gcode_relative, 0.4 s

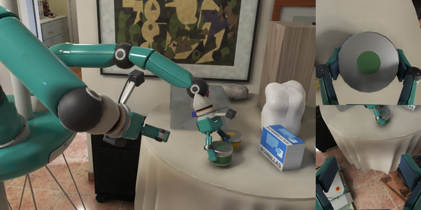R 539 -300 259, 35 79 -51, 90 -44 -7, 96. L 753 -19 42, 40 -33 -85, -64 -77 0, 76. Camera 629 -918 573, -10 92 -38, 99 11 2

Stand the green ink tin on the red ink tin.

T1 G91 G1 X-1.0 Y0.0 Z0.5
T2 G91 G1 X-10.8 Y58.9 Z60.2 A0.0 B-0.2 C4.8 S67.2
